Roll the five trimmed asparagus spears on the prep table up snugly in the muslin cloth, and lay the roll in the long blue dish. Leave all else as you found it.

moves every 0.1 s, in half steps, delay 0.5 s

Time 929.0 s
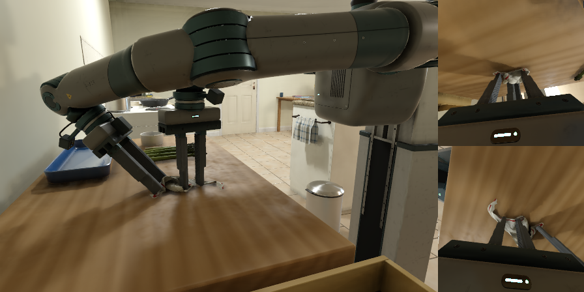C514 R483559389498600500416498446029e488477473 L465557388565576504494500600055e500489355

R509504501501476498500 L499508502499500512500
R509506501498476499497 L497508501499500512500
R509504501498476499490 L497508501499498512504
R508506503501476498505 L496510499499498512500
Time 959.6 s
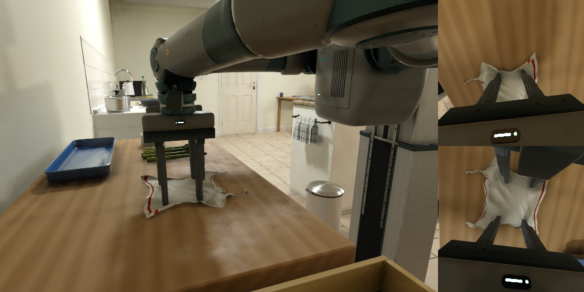C514 R474558398505598481403500474059e484481494 L480559370500600500403500476057e532480305

R497508515512498503500 L505508489
R498508513512500503500 L506508487498500499500
R498508513511500502503 L506506487
R498510513509500504500 L506506487
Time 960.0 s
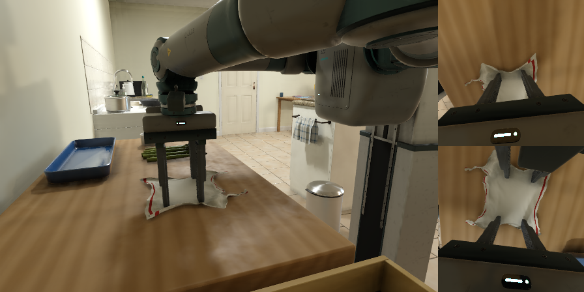C514 R474559399504599486403500474060e484480492 L480559369500600501403500475058e534480304

R499508516511500502500 L508506488499500502504
R499508516512500503500 L508508488
R498508513 L507508490
L504508493498500499500
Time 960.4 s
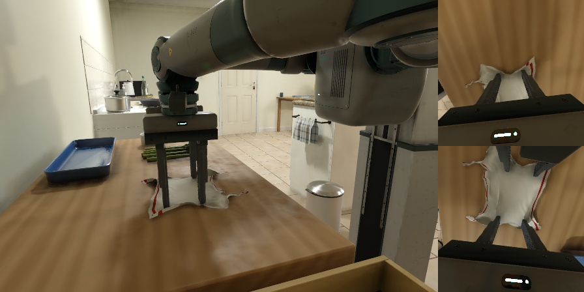C514 R474559400502600492403500474063e485478489 L481559367500600500403500474059e535481303

R499508509503500502505
L502506497497500501500
R500508507502498501497
hold
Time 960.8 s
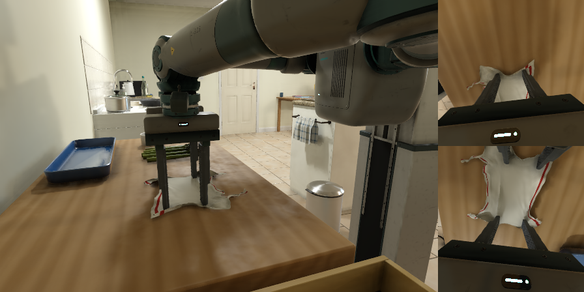C514 R473559402501600498403500474063e485477487 L481559366499600501404500474062e536481301

hold
R501508506502500501500
hold
hold
